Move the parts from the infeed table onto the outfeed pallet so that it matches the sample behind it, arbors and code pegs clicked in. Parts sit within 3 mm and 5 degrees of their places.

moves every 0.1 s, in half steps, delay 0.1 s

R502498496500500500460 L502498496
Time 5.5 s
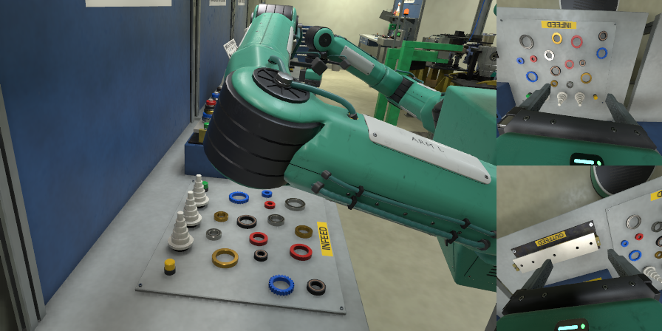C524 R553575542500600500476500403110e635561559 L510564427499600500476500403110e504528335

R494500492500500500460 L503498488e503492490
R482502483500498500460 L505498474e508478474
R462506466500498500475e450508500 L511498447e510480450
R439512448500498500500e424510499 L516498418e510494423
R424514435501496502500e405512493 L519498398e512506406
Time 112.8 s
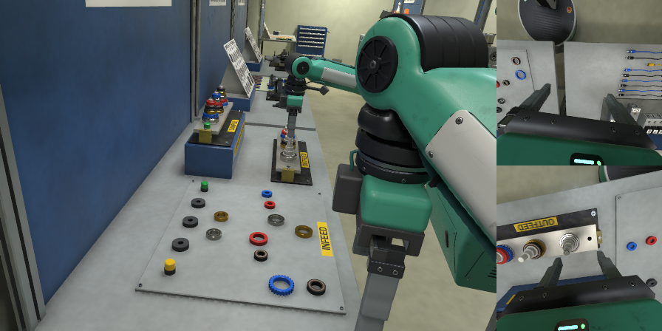C524 R539596539500600501491501400070e628561559 L530563320499600500476500403110e566550244

R489510388
R489512388
R490514390
R490516390
R489516391e421516481
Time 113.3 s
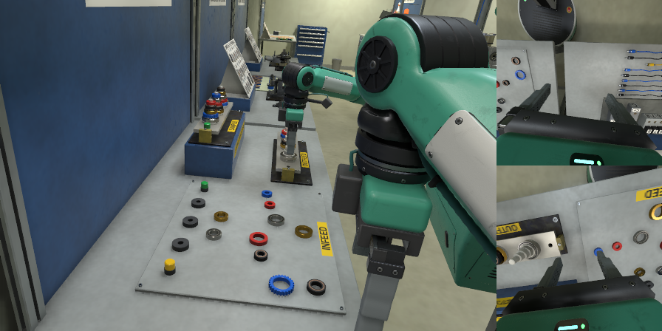C524 R536600509500600501491501400070e612565558 L530563320499600500476500403110e566550244

R488514390e415514476
R490514390e409514468
R490514390
R489514391
R489514391
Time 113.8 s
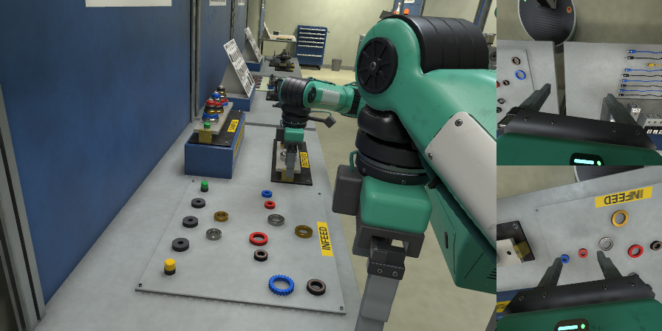C524 R532604479500600501491501400070e588569550 L530563320499600500476500403110e565551244

R490516390498500501500e411494447
R492516392e414484442
R490514393e415498433
R490514393
R490514393
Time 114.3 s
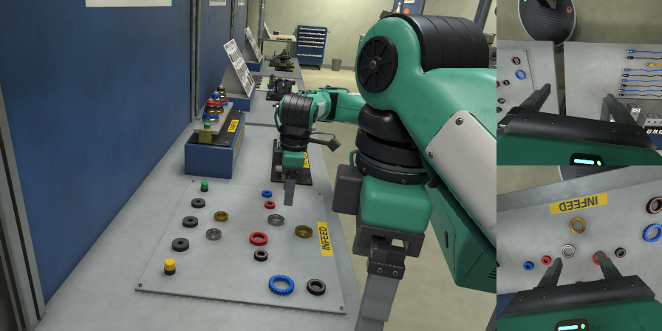C524 R528609448500600500491500400070e562570533 L530563320499600500476500403110e566550244

R490514393
R490516393
R490516393
R490522396
R490536403
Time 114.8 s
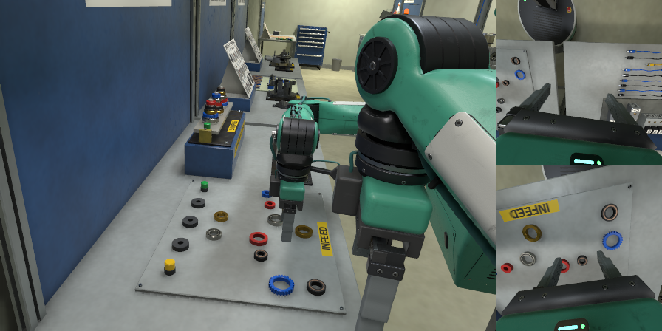C524 R525613418500600501491501400070e543574507 L530563320499600500476500403110e565551244

R493548420
R499552451e489526456
R502546479e500522483
R501534494e503518498
R500520500e503512500
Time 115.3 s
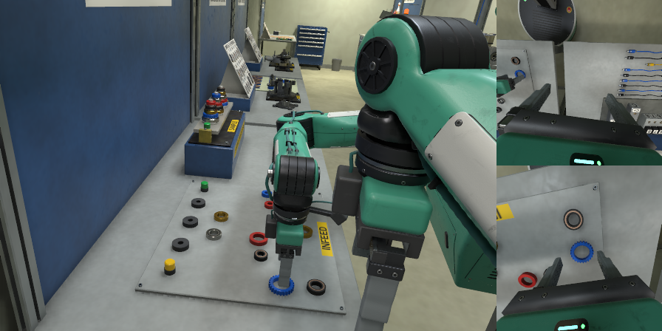C524 R523626400500600501491501400070e537580491 L530563319499600500476500403110e565550244

Re501504502
hold
hold
hold
hold
hold
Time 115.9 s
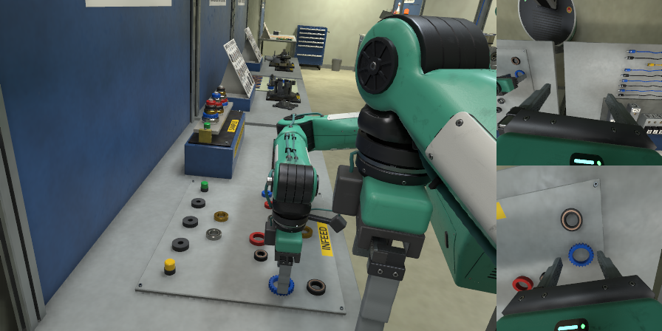C524 R523629400500600500491500400070e537581491 L530563320499600500476500403110e566550244

R504500505
hold
hold
hold
R503500498
R502504493
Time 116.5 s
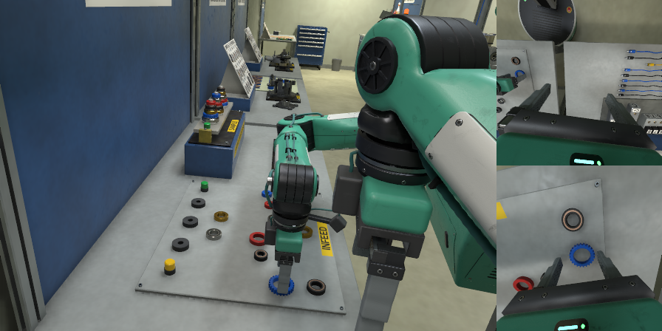C524 R523629400500600500491500400070e537581491 L530563320499600500476500403110e566550244

R502512496
R502518499
R503514500
R503506500
hold
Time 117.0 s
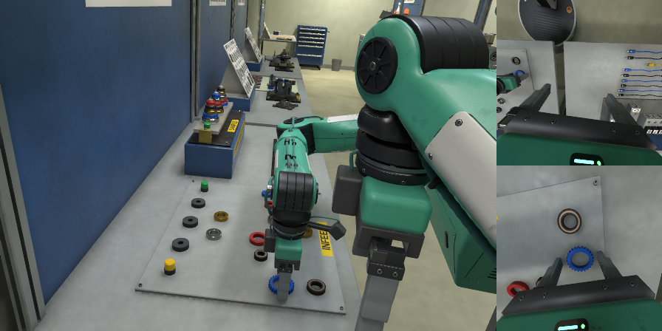C524 R523632399500600500491500400070e537583490 L530563320499600500476500403110e566550244

hold
R501498502497500500460
R501498502497500500460
R501500502500500500460
R503500500501500502490
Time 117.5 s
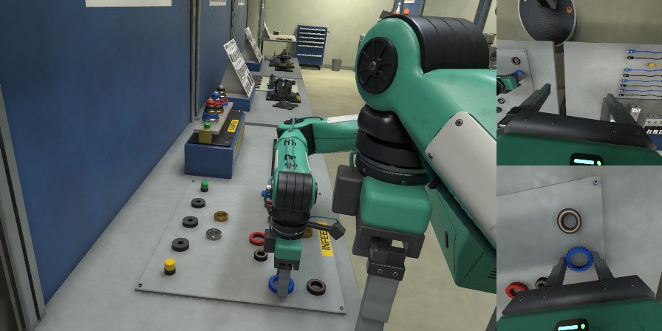C524 R523633399500600499491499400052e538584491 L530563320499600500476500403110e566550244

R503500500500500500490
R503500500500500500490
hold
hold
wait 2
R501484502
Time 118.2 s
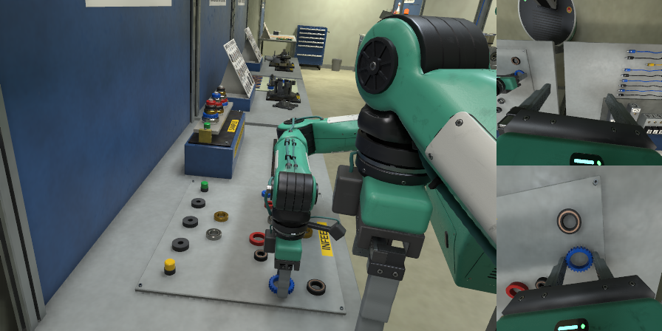C524 R523633399500600500491500400052e538584490 L530563320499600500476500403110e566550244

R502466503
R504438515
R506420531
R509424558
R512442586
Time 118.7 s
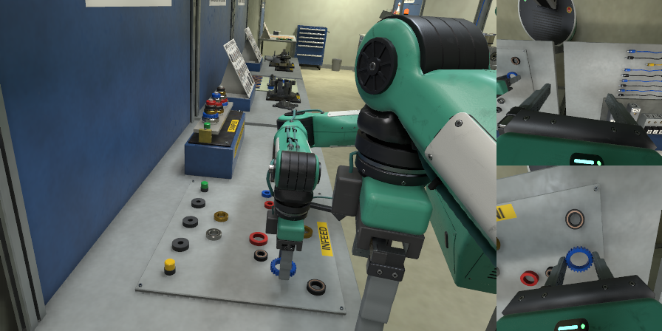C524 R523621402500600500491500400052e537578493 L530564319499600500476500403110e566550244

R515462604e540476590
R517474610e549478593
R514480609
R514482609
R515482611
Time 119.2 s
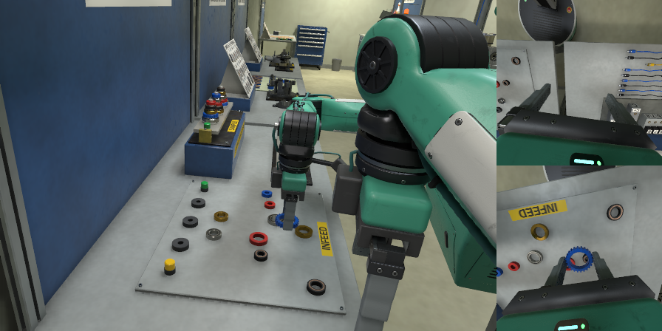C524 R526610429500600499491499400052e549572518 L530563320499600500476500403110e566550244

R515482611
R515482611
R514482609
R516480608
R514480609
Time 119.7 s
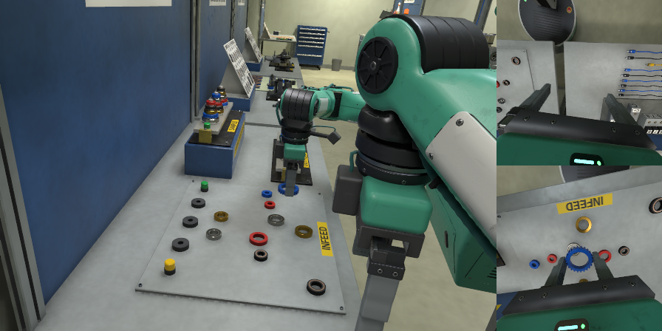C524 R530606456500600499491499400052e571569540 L530563320499600500476500403110e566550244

R515482611
R515482611e591480542
R514482609e588478534
R514480609
R516482608
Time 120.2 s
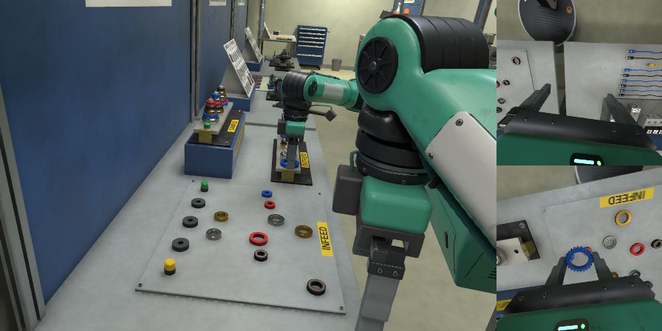C524 R534600489500600499491499400052e598564554 L530563320499600500476500403110e566550244

R516482608
R514482609
R514484609502502499500
R516488608
R514490609
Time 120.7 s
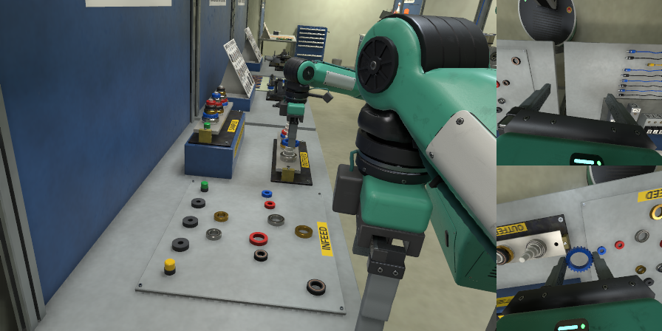C524 R537596516500600499491499400052e619561559 L530563320499600500476500403110e566550244

R514494606
R514500602
R511512579
R508520551
R505522526
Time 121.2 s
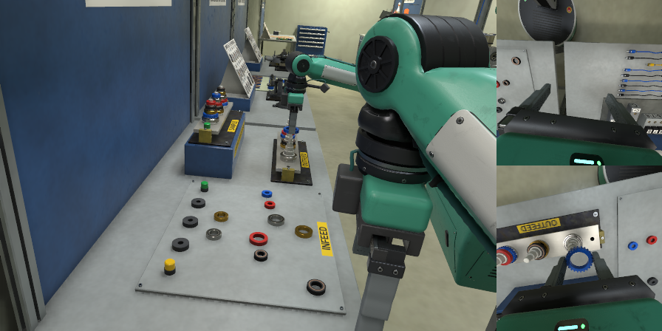C524 R541596547500600499491499400052e631560559 L530563320499600500476500403110e566550244

R502518509
hold
hold
hold
hold
hold
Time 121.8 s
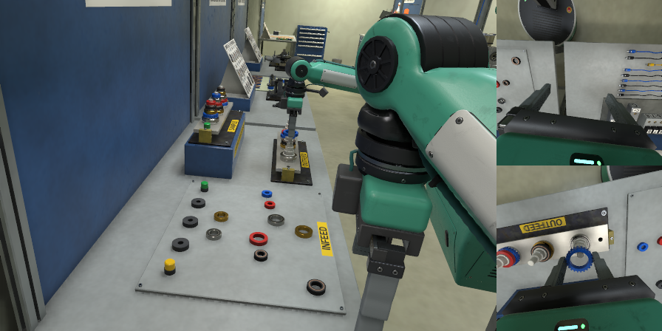C524 R541600550500600499491499400052e632560559 L530563320499600500476500403110e566550244

R502500496
hold
R502498496
hold
hold
R502512499
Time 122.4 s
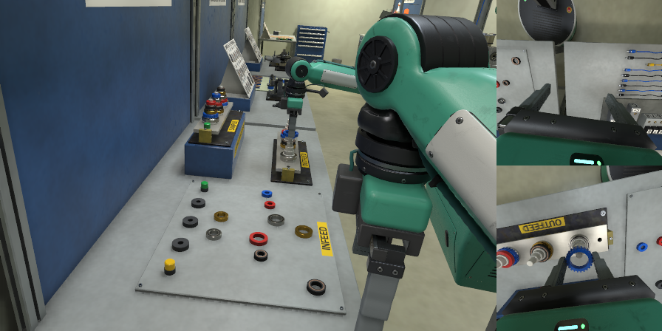C524 R541600550500600499491499400052e632560559 L530563320499600500476500403110e566550244

R502530499
R504550499
R504560499
R502552499
R502536499
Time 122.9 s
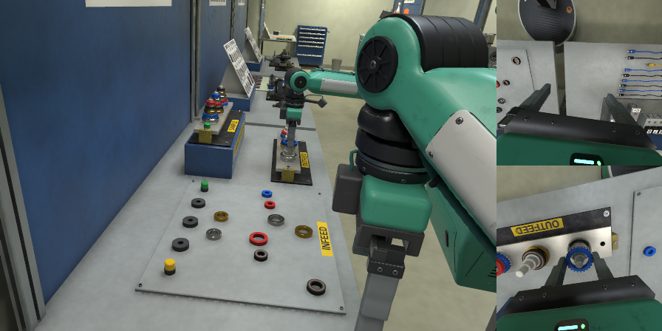C524 R541610550500600499491499400052e633562559 L530563320499600500476500403110e566550244

R502524499
R502518499
R502510499
hold
hold
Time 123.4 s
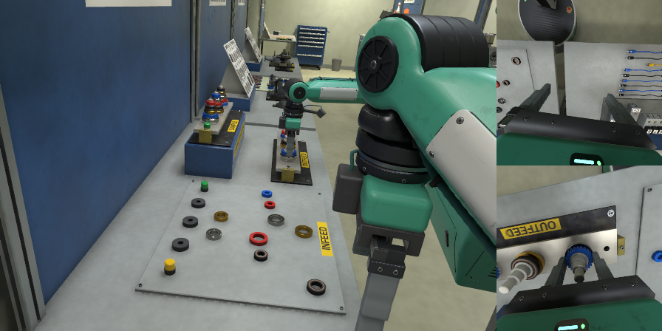C524 R541617550500600500491500400052e634563559 L530563320499600500476500403110e566550244

R500498500500500500500
hold
hold
hold
R502498499
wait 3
R502498499500500500514
hold
hold
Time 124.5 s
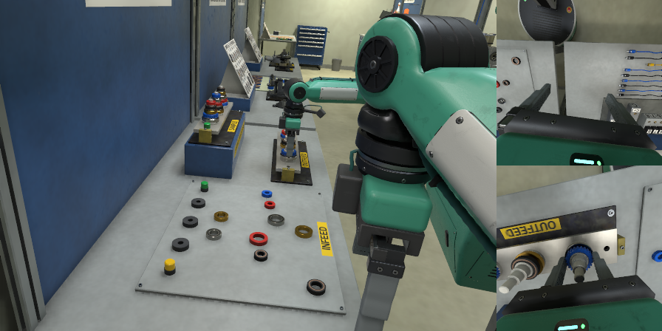C524 R541617550500600500490500400052e634563559 L530563320499600500476500403110e566550244

hold
hold
R502486499
R502468499
R502442499
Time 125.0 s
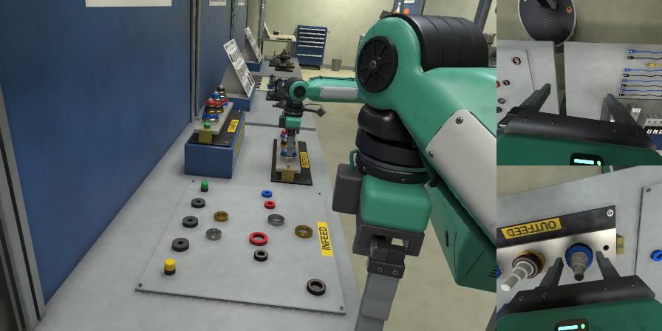C524 R541615550500600500490500400066e634562559 L530563320499600500476500403110e566550244

R502422499
R498422484
R495434459
R487460430
R484490405500498500497
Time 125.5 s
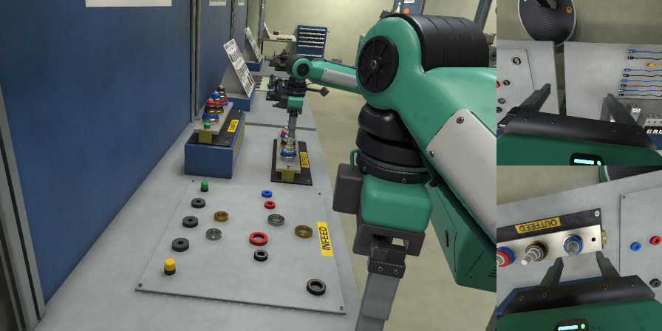C524 R540598546500600499491499400066e631561559 L530563320499600500476500403110e566550244

R483510393500498500507
R482518392e442512496
R482522392e438512494
R483524393
R483528393
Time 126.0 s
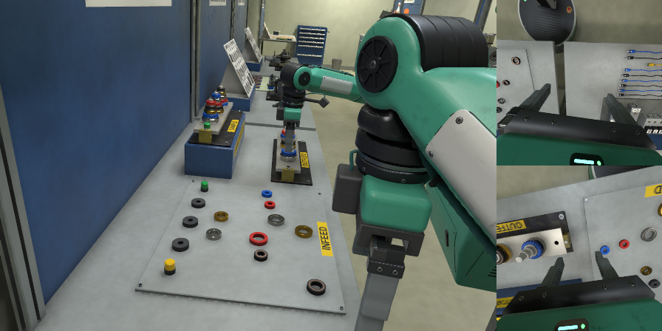C524 R535601515500600500491500400063e617564558 L530563320499600500476500403110e566550244

R483528393
R483528393
R483528393e412522469
R483530393
R484530395
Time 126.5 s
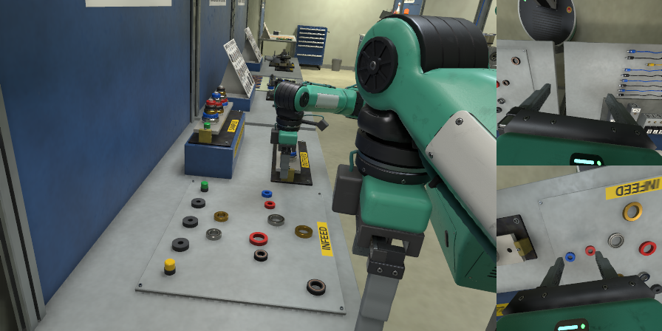C524 R529609485500600500491500400063e595571552 L530563320499600500476500403110e566550244

R486538401
R485552409
R490560433
R496556461
R501544484
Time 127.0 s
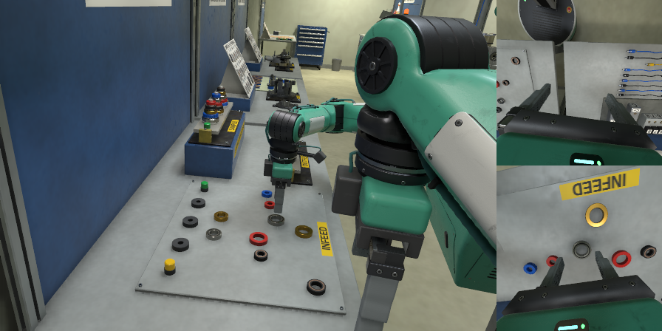C524 R525621463500600500491500400063e575580540 L530563320499600500476500403110e566550244

R502528496
R503514500
R501504502
R501500502
hold
hold
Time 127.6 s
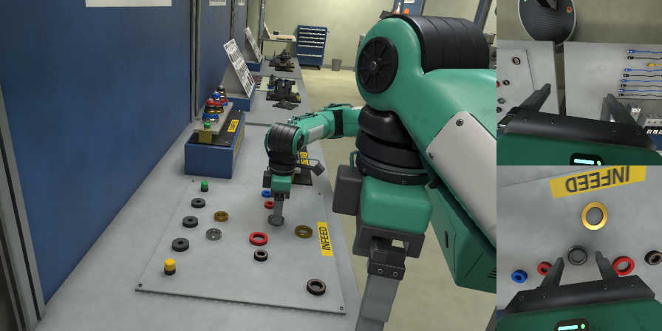C524 R525628461500600500491500400063e574584539 L530563320499600500476500403110e566550244

hold
hold
R502500503
hold
R502498503
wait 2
R501510502
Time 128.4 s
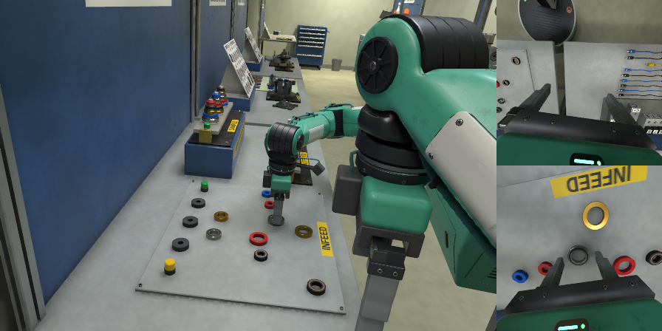C524 R525629461500600500491500400063e574584539 L530563320499600500476500403110e566550244

R502520503
R502518503
R501510502
R501504502
hold
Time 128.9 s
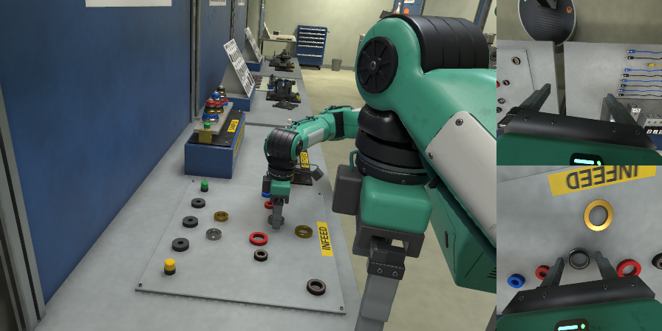C524 R525632462500600500491500400063e575586539 L530563320499600500476500403110e566550244

hold
R501498502500500500460
R501498502500500500460
R502500499498500501460
R502500499498500501490
R503500500500500500490
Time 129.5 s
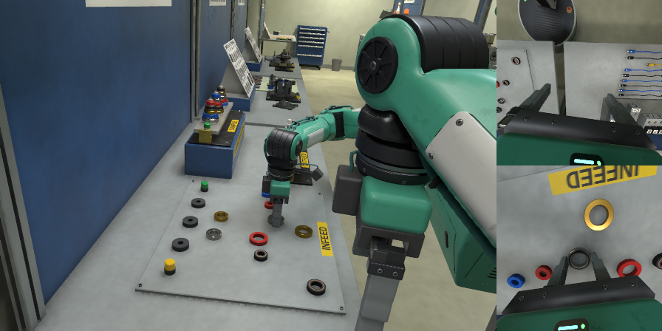C524 R524632462500600500491500400045e576586539 L530563320499600500476500403110e566550244

R503500500500500500490
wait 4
R501486502e496486501
R502468503
R503440510
R505420524
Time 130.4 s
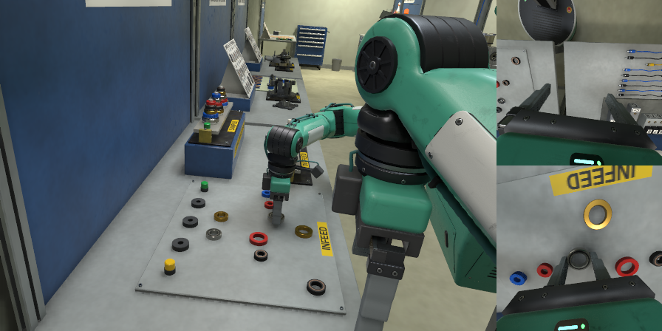C524 R524629462500600500491500400045e575583539 L530563320499600500476500403110e566550244

R510418550
R513428575
R515444591
R517458600
R517466602502502499500
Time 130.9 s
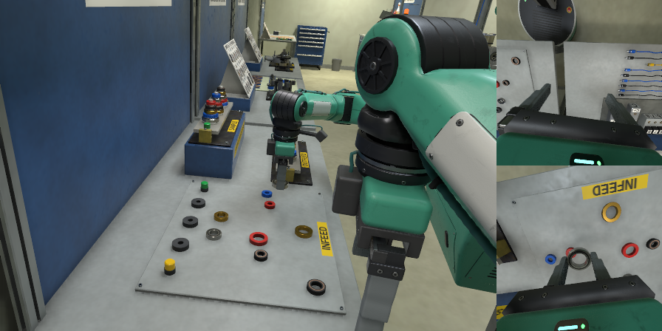C524 R527610477500600499491499400045e585573548 L530563320499600500476500403110e566550244

R515466601
R517466600
R518466601e572472523
R518466604e569474519
R518470604e562482513
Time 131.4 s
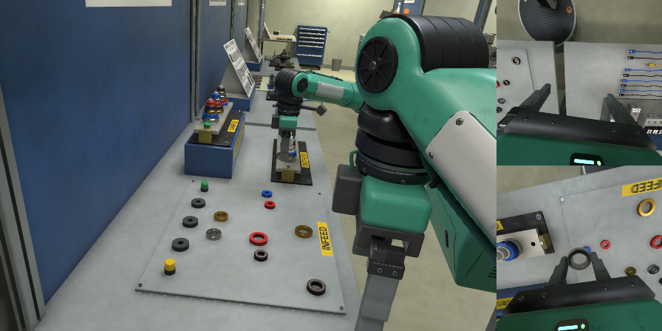C524 R531601505500600499491499400045e606566556 L530563320499600500476500403110e566550244

R518476604e557486510
R518480604e553484508
R518484604
R518488604
R517494607
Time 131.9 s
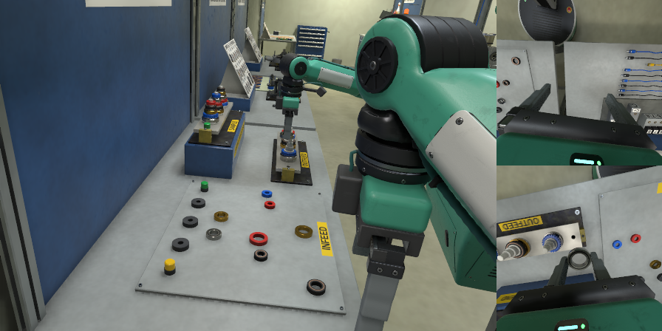C524 R536595534500600499491499400045e622562559 L530563320499600500476500403110e566550244

R517496607
R516496605503500500500
R518498604
R518498604
R519498606
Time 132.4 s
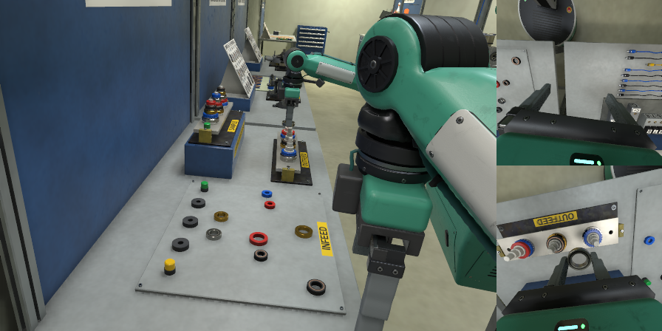C524 R540594563500600499491499400045e630560559 L530563320499600500476500403110e566550244

R516498605
R516498605
R515500601
R515504594e474496502
R512512573
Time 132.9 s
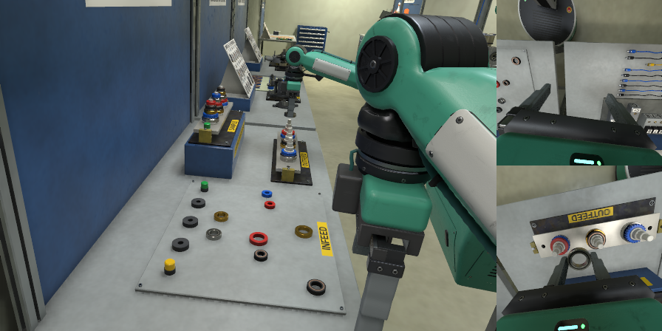C524 R545594593500600499491499400045e629561559 L530563320499600500476500403110e566550244

R509518548
R504520522
R500516507
R500508500
hold
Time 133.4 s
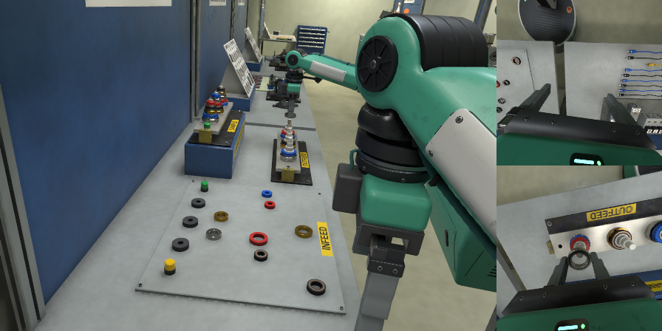C524 R547599605500600500491500400045e626561559 L530563320499600500476500403110e566550244

hold
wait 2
R502496496
R501496494
hold
R500496497
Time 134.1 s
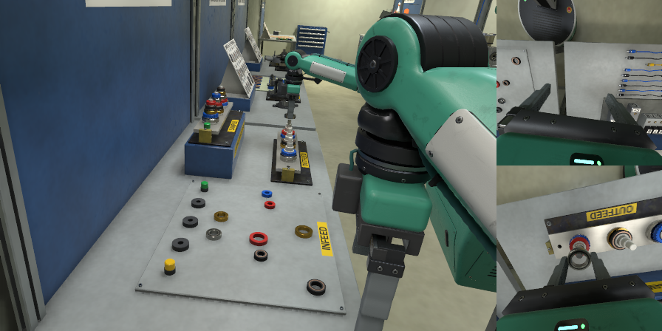C524 R546600605500600500491500400045e626561559 L530563320499600500476500403110e566550244

hold
hold
R500508497
R500522497
R502536496
R503544498
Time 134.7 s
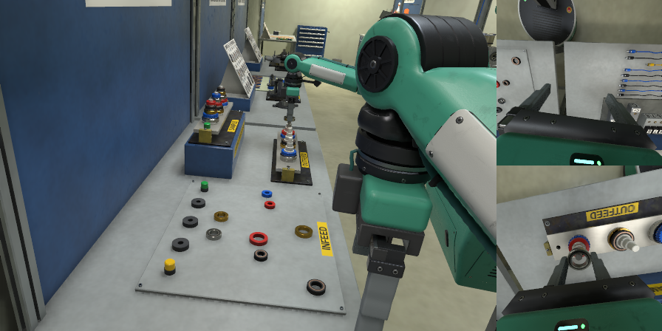C524 R546603604500600500491500400045e626561559 L530563320499600500476500403110e566550244

R502538499
R502526499
R500518497
R502516496
R500508497
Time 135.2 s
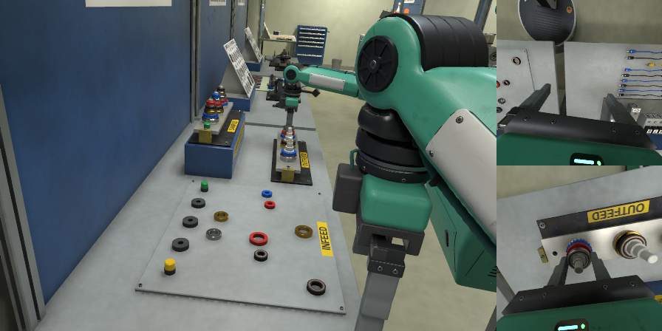C524 R546613604500600500491500400045e627563559 L530563320499600500476500403110e566550244

hold
hold
R500498497500500500515
R500498497500500500513
hold
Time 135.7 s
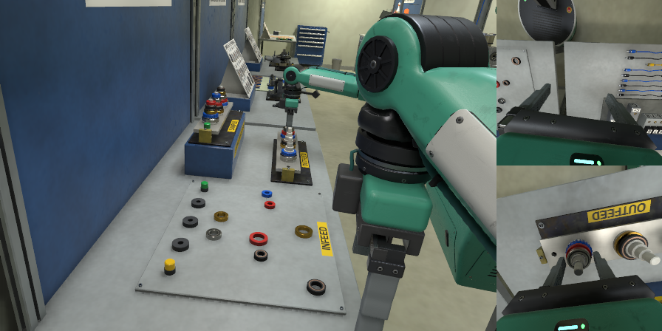C524 R546613604500600500491500400060e628564559 L530563320499600500476500403110e566550244

hold
R502486499
R502466499
R502444496
R501426492
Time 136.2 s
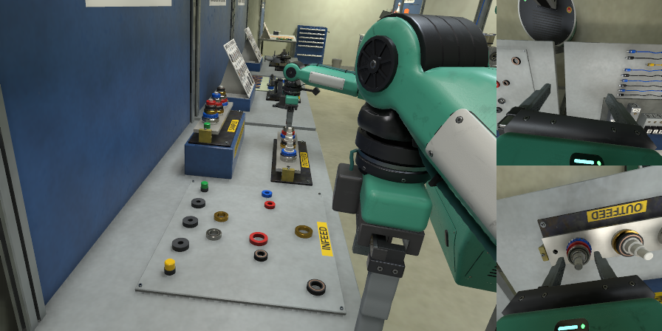C524 R546609604500600500491500400058e627563559 L530563320499600500476500403110e566550244

R494430469
R487452432
R483474403500500500504
R482488392e511494502
R480496390e506492501
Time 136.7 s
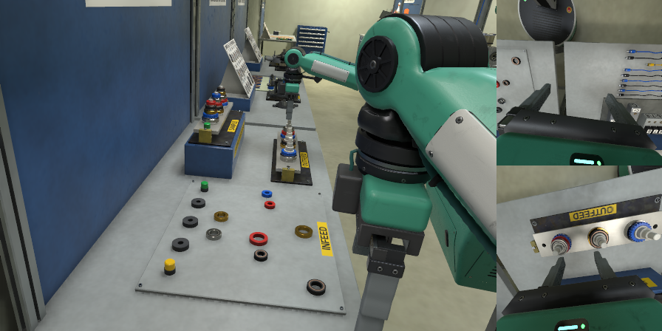C524 R543596588500600500491500400058e629561559 L530563320499600500476500403110e566550244

R479498388e497500500
R479500388
R479500388
R479500388
R480500390
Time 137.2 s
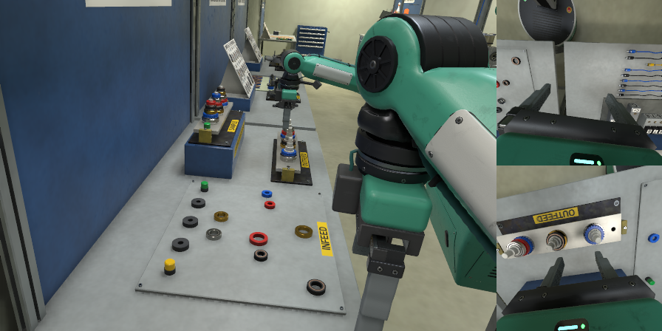C524 R537596561500600501491501400062e628561559 L530563320499600500476500403110e566550244

R479502388
R480506390
R480508390e452506496
R479512391
R479514391
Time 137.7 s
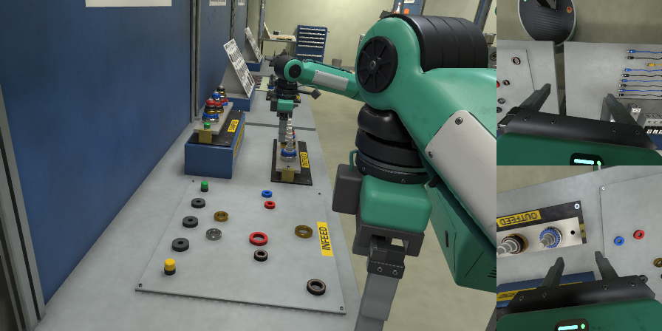C524 R531597531500600501491501400062e617563559 L530563320499600500476500403110e566550244

R480518393
R481520394
R481520394
R480520393
R480522393e418516467
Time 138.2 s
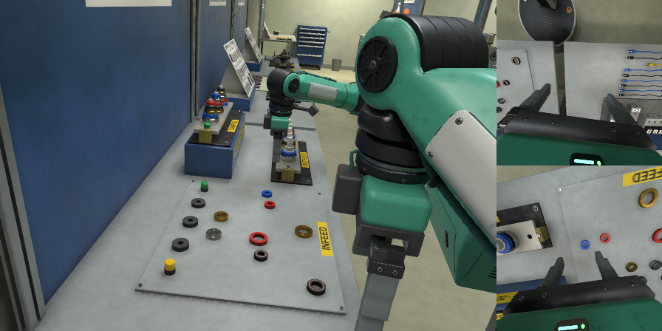C524 R524603499500600501490501400062e599568554 L530563320499600500476500403110e566550244

R483522393e420514463
R481520394
R481520394
R481522394
R481522394
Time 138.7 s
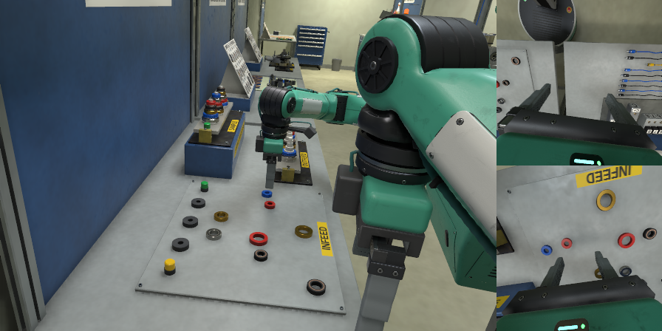C524 R518609470500600501491501400062e576573543 L530563320499600500476500403110e566550244

R481522394
R480530400498498501500e433522433
R482546409e445522439
R489554431498500501500e463528450
R495552459
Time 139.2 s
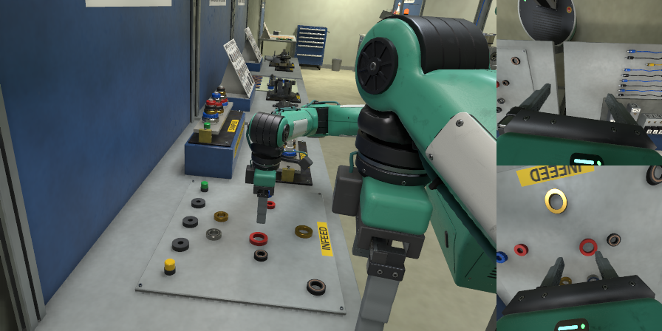C524 R513619442500600500491501400062e556579525 L530564319499600500476500403110e566550244

R500542483
R502530496
R503516500
hold
R501500502
